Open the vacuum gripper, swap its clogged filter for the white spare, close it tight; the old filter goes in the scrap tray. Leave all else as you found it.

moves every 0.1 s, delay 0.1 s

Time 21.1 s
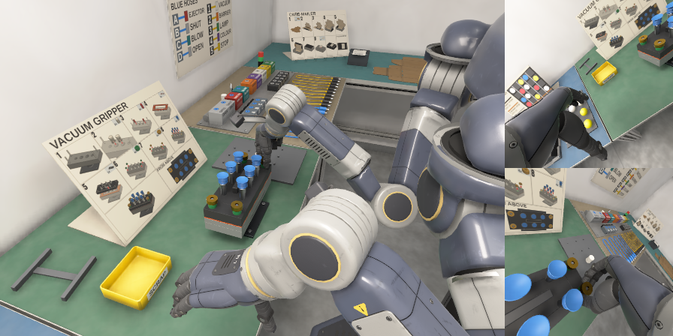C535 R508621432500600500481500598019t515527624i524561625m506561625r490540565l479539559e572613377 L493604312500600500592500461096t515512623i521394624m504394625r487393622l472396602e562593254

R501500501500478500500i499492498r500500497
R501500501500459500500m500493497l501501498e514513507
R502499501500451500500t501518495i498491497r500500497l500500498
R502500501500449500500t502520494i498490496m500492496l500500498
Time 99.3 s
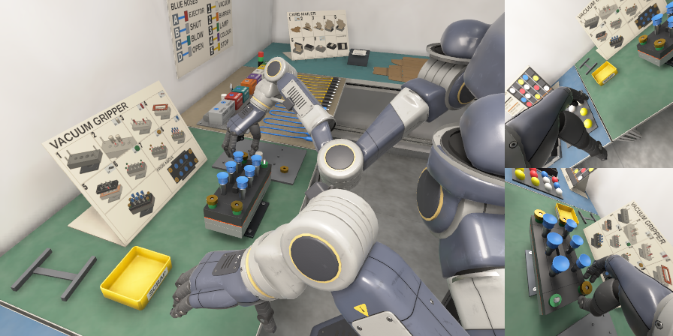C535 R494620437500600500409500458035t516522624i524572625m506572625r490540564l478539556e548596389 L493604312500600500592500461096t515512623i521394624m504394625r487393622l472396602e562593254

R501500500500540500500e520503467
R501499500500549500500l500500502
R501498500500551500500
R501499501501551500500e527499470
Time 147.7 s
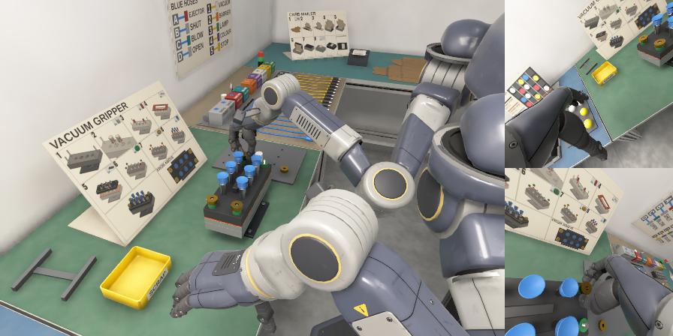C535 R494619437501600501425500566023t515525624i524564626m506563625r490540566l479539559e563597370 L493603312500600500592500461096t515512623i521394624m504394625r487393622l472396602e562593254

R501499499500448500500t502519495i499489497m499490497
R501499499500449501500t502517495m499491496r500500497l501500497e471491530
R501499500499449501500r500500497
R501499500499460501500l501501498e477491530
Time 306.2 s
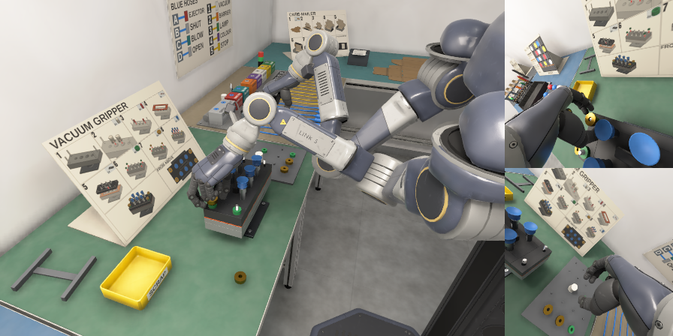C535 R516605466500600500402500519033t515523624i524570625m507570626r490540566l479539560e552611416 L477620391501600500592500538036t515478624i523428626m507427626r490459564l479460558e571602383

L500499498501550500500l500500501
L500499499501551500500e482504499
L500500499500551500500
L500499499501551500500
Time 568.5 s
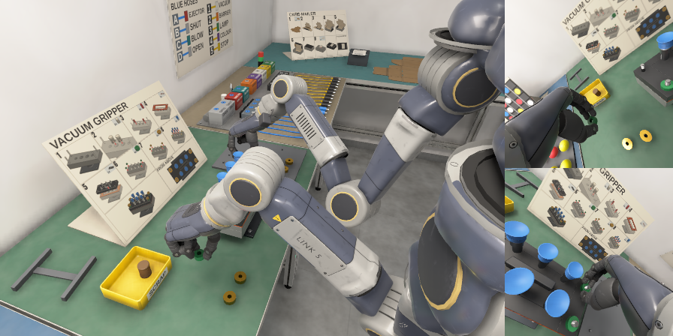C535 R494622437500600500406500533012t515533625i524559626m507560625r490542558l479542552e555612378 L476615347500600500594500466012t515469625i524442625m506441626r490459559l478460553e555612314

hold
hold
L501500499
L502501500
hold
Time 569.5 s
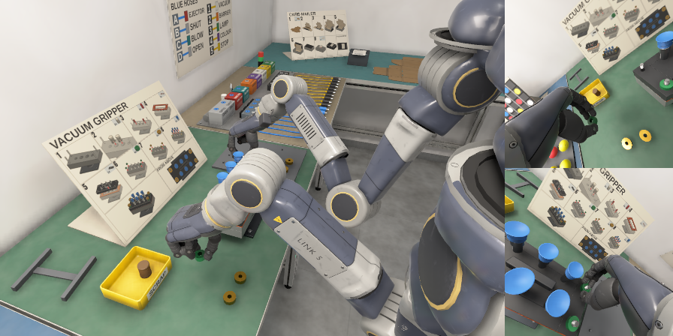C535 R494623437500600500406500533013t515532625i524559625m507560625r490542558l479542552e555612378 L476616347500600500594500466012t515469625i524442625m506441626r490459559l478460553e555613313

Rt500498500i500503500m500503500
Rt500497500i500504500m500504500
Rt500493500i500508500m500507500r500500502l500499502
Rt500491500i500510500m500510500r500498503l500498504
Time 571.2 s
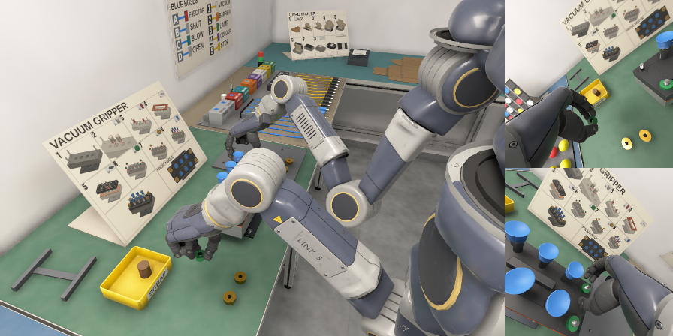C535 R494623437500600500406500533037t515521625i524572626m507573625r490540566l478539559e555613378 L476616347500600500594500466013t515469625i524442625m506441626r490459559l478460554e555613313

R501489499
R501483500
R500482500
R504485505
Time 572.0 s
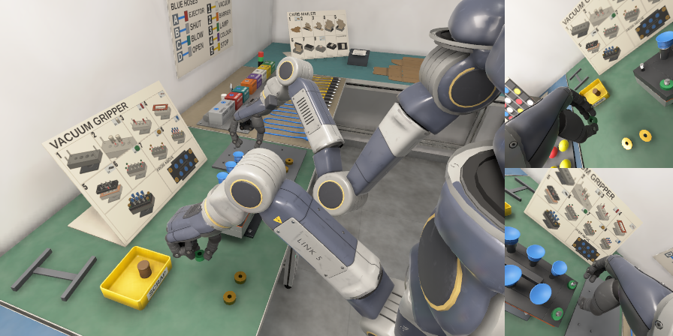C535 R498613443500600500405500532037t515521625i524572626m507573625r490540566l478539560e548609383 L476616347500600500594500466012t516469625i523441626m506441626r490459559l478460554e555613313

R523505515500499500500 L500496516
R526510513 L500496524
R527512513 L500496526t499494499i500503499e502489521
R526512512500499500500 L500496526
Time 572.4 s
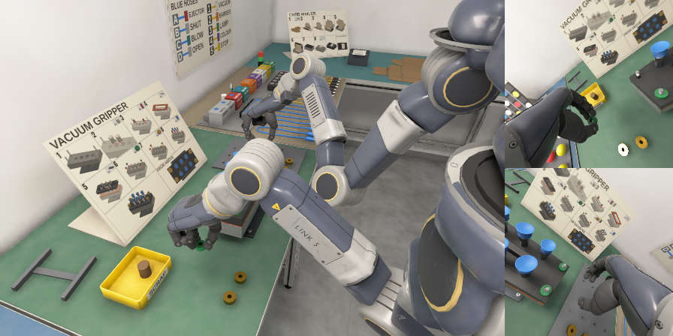C535 R507615451500600500405500531037t515521625i524572626m507573625r490540566l478539560e549609387 L476614354500600500594500466013t516469625i523441626m506441626r490459559l478460554e555610318

R526511512e505502504 L500495526
R526511512 L499496525
R525511512 L499496525
R521514509 L499496525
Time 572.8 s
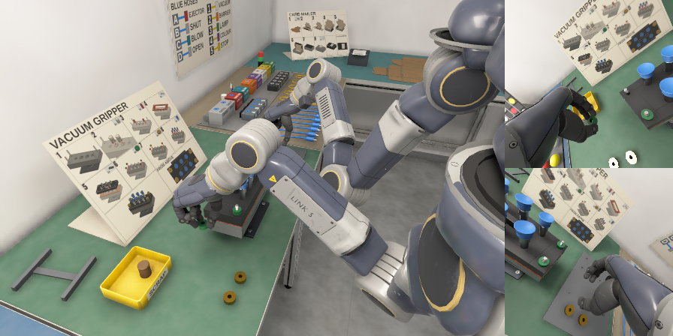C535 R519621457500600500405500530037t515521625i524572626m507573625r490540566l478539560e552611389 L476613366500600500594500466013t515469625i524442625m506441626r490459559l478460554e556605326

R513520504 L500495525
R507523501 L501497525
R505524499 L502500525
R504521499 L502502524
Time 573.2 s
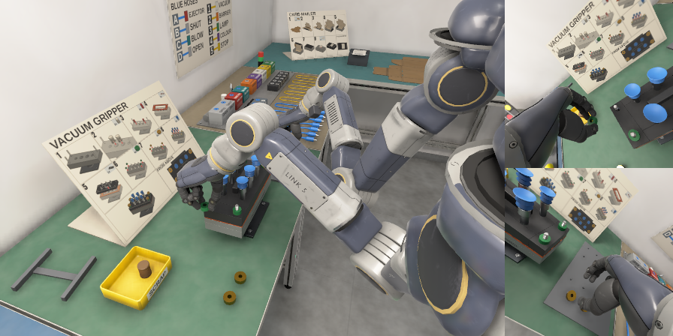C535 R525629460500600500405500530037t515521625i524572626m507573625r490540566l478539560e557613389 L475611378500600500594500466013t515469625i524442625m506441626r490459559l478460554e555601332

R502517499 L503503524
R501514499 L503503519
R500513499 L502504510e502496504
R500509498501499500500 L502505503
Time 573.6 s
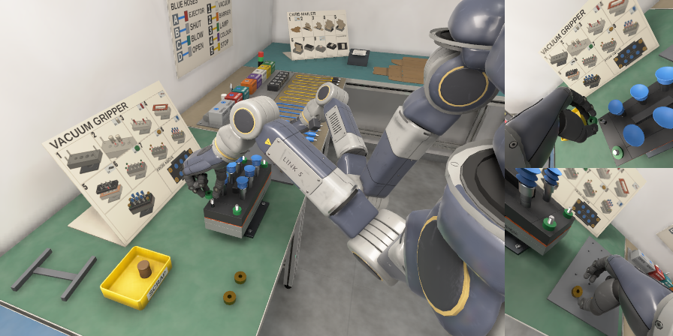C535 R526638460500600500405500530037t515521625i524572626m507573625r490540566l478539560e562615386 L476613389500600500594500466013t515469625i524442625m506441626r490459559l478460554e554598335

R501504498 L502504502
L501503501
R500499499
hold
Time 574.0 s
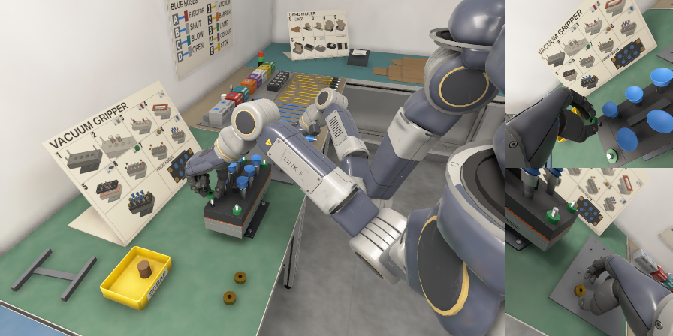C535 R526641460500600501404500529037t515521625i524572626m507573625r490540566l478539560e563616385 L477615390500600500594500466013t515469625i524442625m506441626r490459559l478460554e555598335

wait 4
R500498498 L501499498
hold
hold
hold
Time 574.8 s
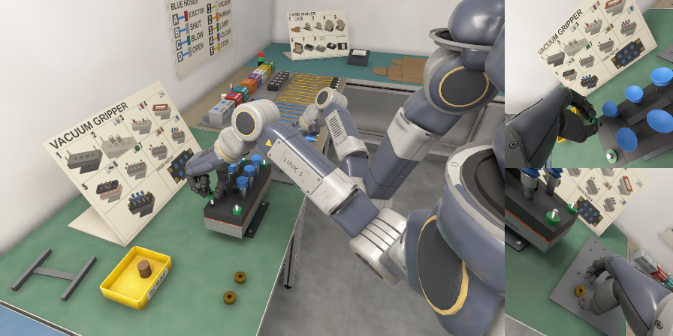C535 R526640459500600501404500529037t515521625i524572626m507573625r490540566l478539560e563616385 L477615390500600500594500466013t515469625i524442625m506441626r490459559l478460554e555598335

R500503499 L501500498
R501506499 L502501498
R501506499 L501502498
R501506500 L500502499
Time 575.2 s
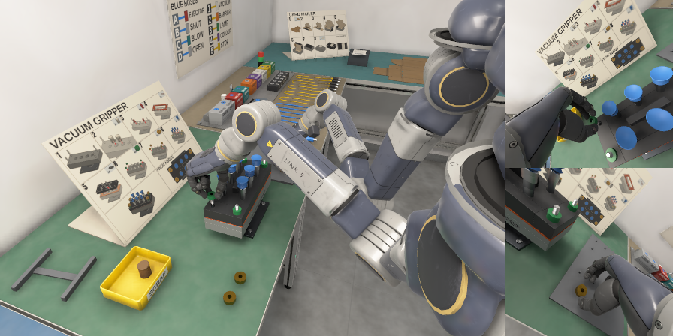C535 R526642460500600500404500529037t515521625i524572626m507573625r490540566l478539560e564616385 L477615390500600500594500466013t515469625i524442625m506441626r490459559l478460554e555598335

R500507500 L500503499
R500506499 L501503498
R500505498 L501503498
R501505499 L501502499
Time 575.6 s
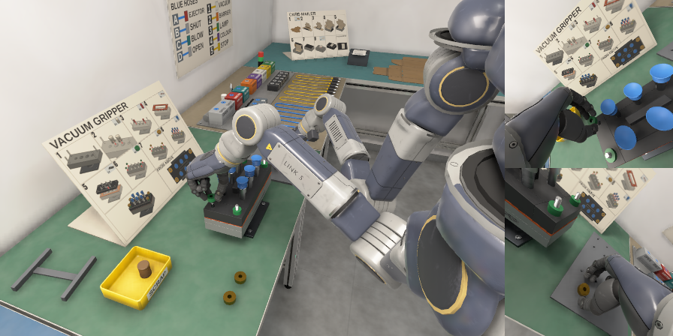C535 R526645460500600500404500529037t515521625i524572626m507573625r490540566l478539560e565616384 L477617390500600500594500466012t515469625i524442625m506441626r490459559l478460554e555599334

R501504499 L501503499
R500504499 L500504499
L500505499t501492498l501500499
L500505498t501493498i500501500
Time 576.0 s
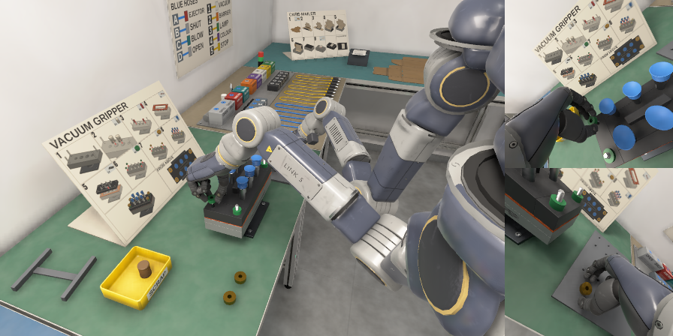C535 R526648460500600500404500529037t515521625i524572626m507573625r490540566l478539560e566617384 L477618390500600500594500466013t515469625i524443625m506441626r490459559l478460554e555599334

L501505498l501500500
L500505498
L500505498t499494498i499502499
L500504498
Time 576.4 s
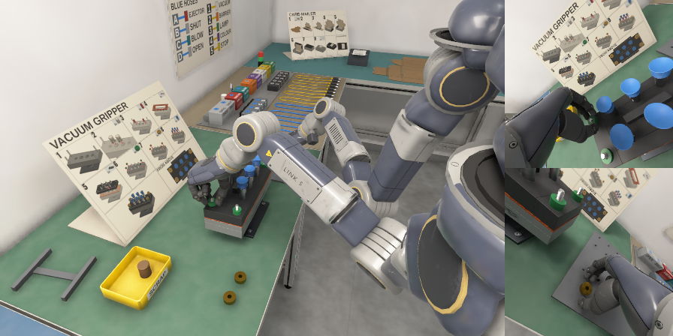C535 R526648460500600501404500529037t515521625i524572626m507573625r490540566l478539560e566617383 L477621390500600500594500466013t516469625i524442626m506441626r490458559l479460554e555600332

Lt499493498i499503499
Lt499492498
Lm499505498r500499499l500499499
hold
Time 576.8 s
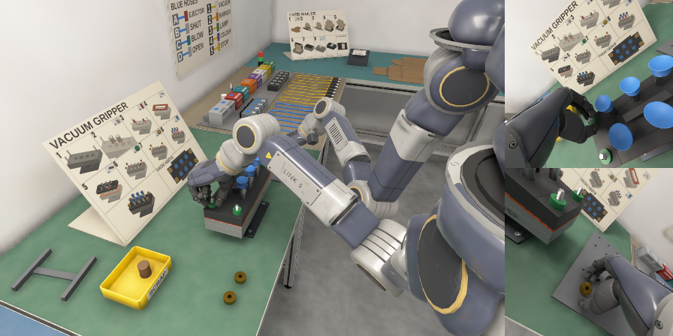C535 R526648460500600500404500529037t515521625i524572626m507573625r490540566l478539560e566617383 L477622390500600500594500466012t516469625i524442626m506441626r490458559l479460554e555601332

hold
R501500499 L500500498r500500499l500500499
L500501498
hold
hold
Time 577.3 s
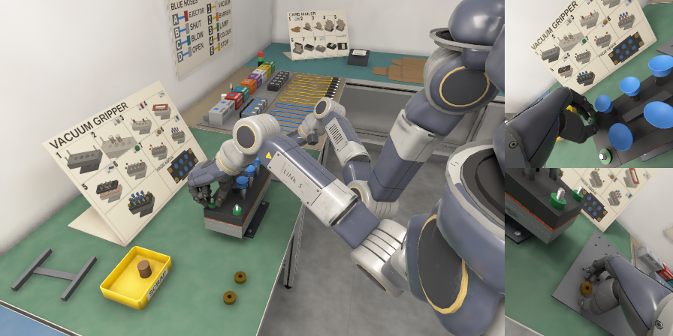C535 R526648460500600501404500529037t515521625i524572626m507573625r490540566l478539560e566617383 L477622390500600500594500466012t516469625i524442626m506441626r490458558l478459552e555601332

Rt500500499
Lt498492498
Rt500506500i500495500m500495500 Lt498494498m500503498
Rt500504500i500494500 Lt500498500i500501500m500501500
Rt500504500i500494500m500495500 Lt500501500i500499500m500499500
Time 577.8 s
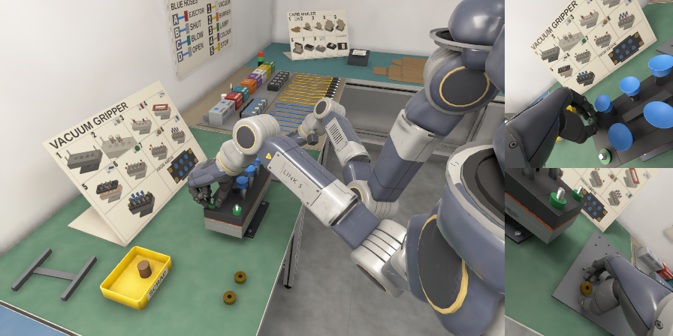C535 R526648460500600500404500529031t515524624i524570626m507570626r490540566l478539560e566617383 L477622390500600500594500466013t516469624i524442626m506441626r490458557l478459552e555601332

Rt500504500i500494500m500494500 Lt500502500i500498500m500498500
Rt500504500i500494500m500494500 Lt500503500i500496500m500497500
Rt500504500i500494500m500494500 Lt500504500i500495500m500496500
Rt500499500i499493500m500499500 Lt500510500i500488500m500488500r500502503l501502502
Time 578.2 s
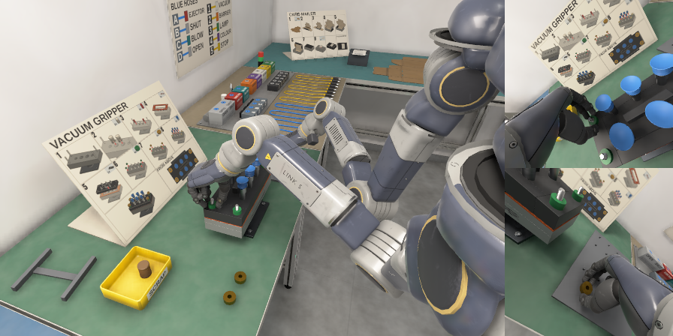C535 R526648460500600501404500529021t515527625i524562626m507564626r490540566l478539560e566617383 L477622390500600500594500466019t516472625i524438626m506438626r490458557l478459552e555601332

Rt501506499i499497499m500497499 Lt499506500r500503504l501502503
Rt501514496i499495497m499494497r500500498l501500498 Lr500501506l500501505
Rt502520494i499494497m499492496r500500497 Ll500500504
Rt501515496i499494498m500494497r500500497l501501497 Lr500499503
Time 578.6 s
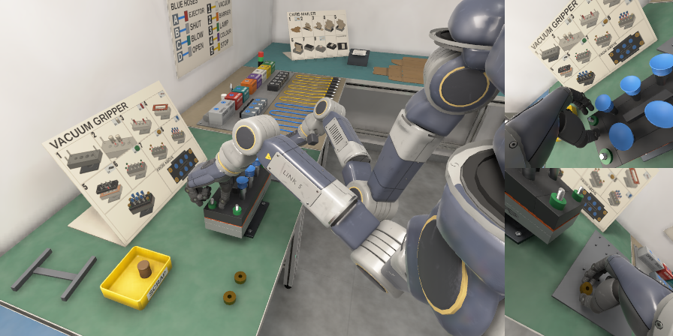C535 R526648460500600500404500529019t515528624i524561625m506562625r490540565l479539558e566617383 L477622390500600500594500466036t515479625i524428626m506427626r490460563l479461557e555601332

Rt501515496i498493498m500493497r500500497 Lr500500502l500500502
Ri498492498m500492497r500500497l501500498 Lr500500502
Rr500500497l500500498
Rt501516496r500500497l500500498
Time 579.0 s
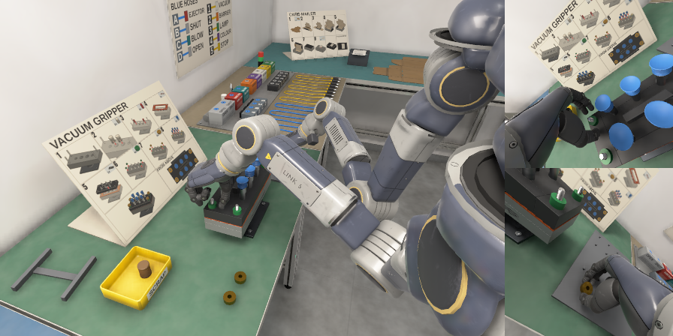C535 R526648460500600500404500529018t515528624i524561626m507563625r490540561l479540555e566617383 L477622390500600500594500466037t515479625i524427626m506427626r490460566l478461559e555601332

Ri499492497l500500498
Rt501517495r500501497l500501498
R500498499m499491497l500501498 L501498499
R500495499t502518495 L501492499
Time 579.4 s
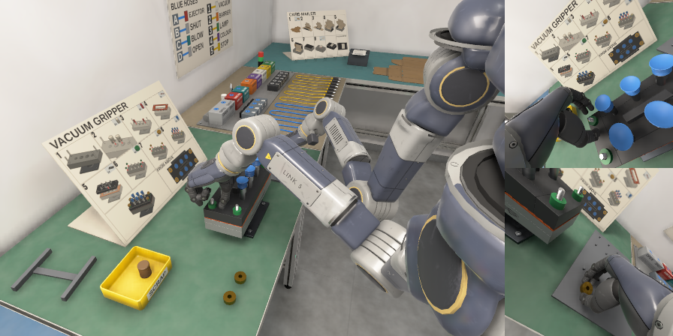C535 R526648460500600500404500529018t514529624i524560625m507563625r490541558l478541553e566617383 L477622390500600500594500466037t515479625i524427626m506427626r490460566l478461559e555601332

R501492499i498492497r500501499l500501499 L501485499
R501490499m500490496l500501499 L501483499
R500488499t502519494i498491497r500501499 L500484497
R499484498500498500500r499501499e489496504 L499488486
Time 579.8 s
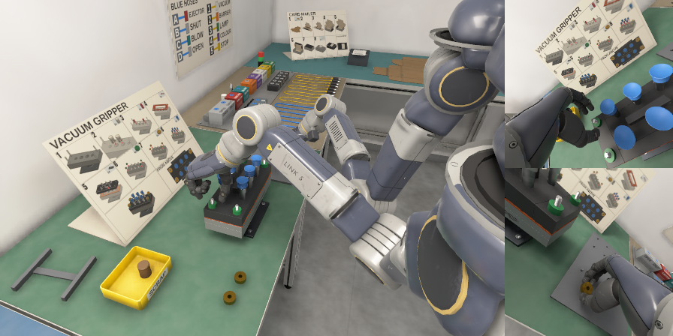C535 R526645460500600500404500529018t515529624i524561625m506562626r490542557l478542551e565616384 L477616390500600500594500466037t515479625i524427626m506427626r490460566l478461559e555599334

R498481496500496500500 L498491474500501500500
R498479495500496500500t502520494 L497494468
R499479495500496500500i499490497r500501500 L499496468500501500500e502507492
R499479495500495500500 L508503471500502500500
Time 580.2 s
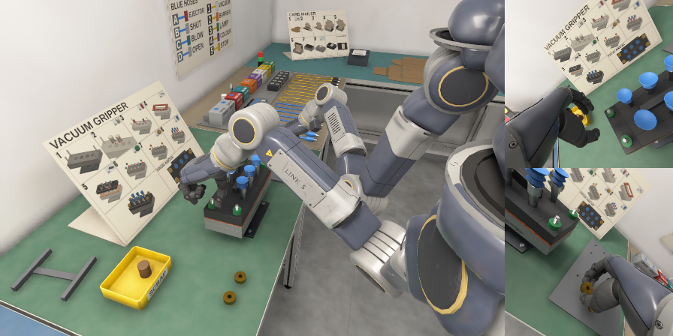C535 R525637459500600501403500524018t515529624i524561625m507563626r489542556l478542551e561615386 L476613379500600500594500465037t515479625i524427626m506427626r490460566l478461559e555601332

R499479495500495500500 L518512474
R496480493500494500500 L521515475499501500500
R493480490500493500500 L521515474500501500500
R492481489500492500500 L521516474500502499500
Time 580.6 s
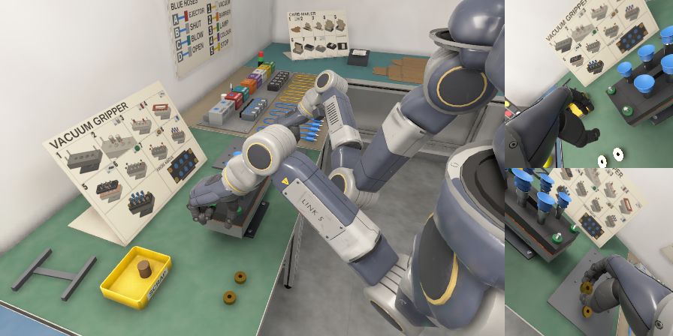C535 R524628456500600501401500515018t515529624i524560625m507563626r490543556l478542551e557613389 L483617368499600500593501463037t515479625i524427626m506427626r490460566l478461559e559608321

R493481489500492500500 L520516476
R493481489500492500500 L514516484
R493481489499492500500 L509518493500500500500e489510468
R493481488499493500500 L506520497
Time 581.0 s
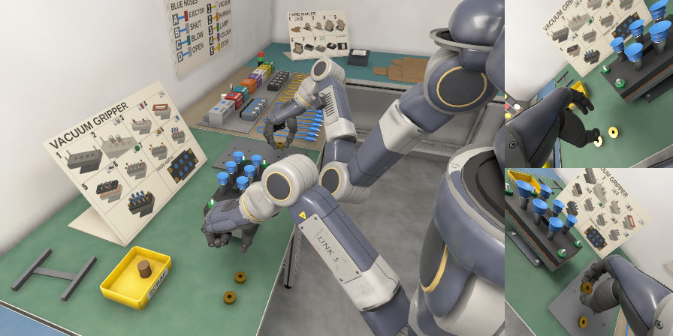C535 R520620452500600501400500503018t515529624i524560625m507563626r490543556l478542551e553611392 L490625360500600500592500461037t515479625i524427626m506427626r490460566l478461559e559616302

R494482489500493500500e500498509 L506520497e486506473
R496489492500495500500 L507519497
R500496497 L506519497
L504517499
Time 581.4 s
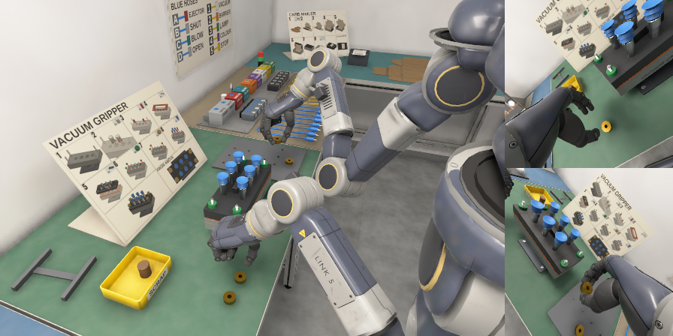C535 R518614448500600500400500495018t515529624i524560625m507563626r490543556l478542551e552609395 L493634359500600500592500461037t515479625i524427626m506427626r490460566l478461559e553619289

L502515498
L501513499
L501512499
L501507499
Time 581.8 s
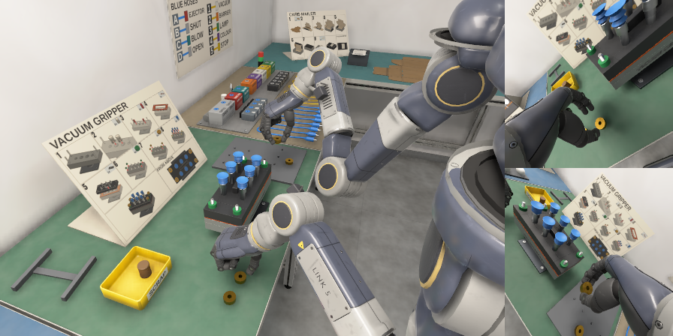C535 R518614448500600500400500495018t515529624i524560625m507563626r490543556l478542551e552609395 L493641359500600500592500461037t515479625i524427626m506427626r490460566l478461559e550620283

hold
L501500499
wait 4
R496499490500498500500
R491499481500496500500
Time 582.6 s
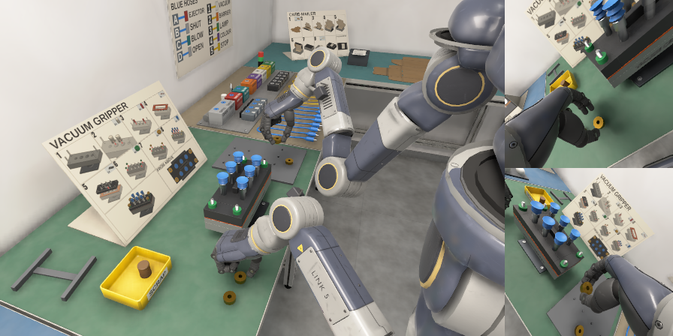C535 R518614448500600500400500495018t515529624i524560625m507563626r490543556l478542551e552609395 L494642359500600500592500461037t515479625i524427626m506427626r490460566l478461559e549620281

R488499477500495500500
R489499477500494500500
R489498478500494500500
R489499479500495500500
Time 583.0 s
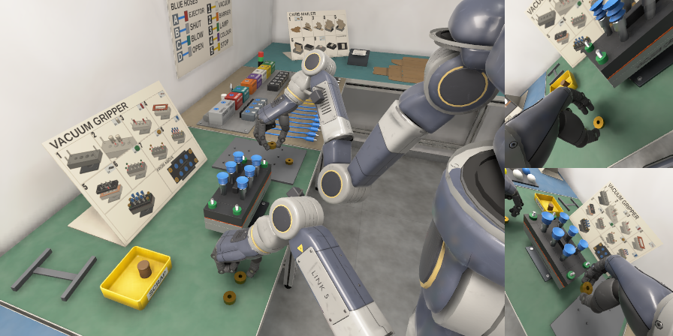C535 R513614440500600500401500487018t515529624i524560625m507563626r490543556l478542551e553611391 L494642359500600500592500461037t515479625i524427626m506427626r490460566l478461559e549620282

R492502484500497500500
R495503489500498501500t503520493i498491497m499489495
R497504492
R498504493500499500500
